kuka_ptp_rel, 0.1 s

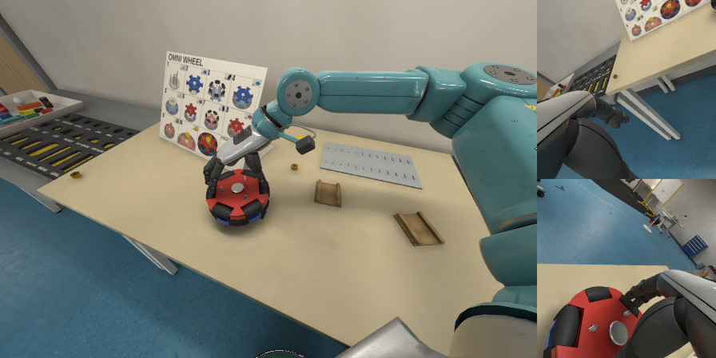R joints 118 46 -95 112 109 -50 -14, 488 -77 91, 1 6 -100, 23 97 7, 96, tips 15 -12 123, 24 106 124, 6 106 126. L joints -5 65 79 131 99 -112 13, 314 440 173, 0 0 -100, -99 17 0, 96, tips 15 13 123, 24 -101 126, 6 -106 125. Torso joints 177. Base. Head -23 44. Camera 203 -31 382, 66 -27 -70, -38 -92 0

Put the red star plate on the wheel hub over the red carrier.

R: PTP_REL {A1 0.32, A2 -0.26, A3 0.46, A4 -0.46, A5 0.50, A6 -0.59, A7 -0.03}
